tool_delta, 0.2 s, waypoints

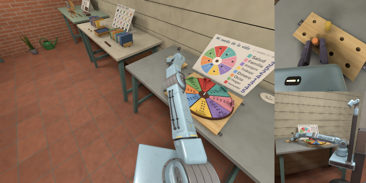R 353 561 880, 19 53 83, 98 -11 -15, 22. Base. Camera 1448, 0 76 65, 100 0 0

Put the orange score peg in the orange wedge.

R500500500500500500478 B500500500
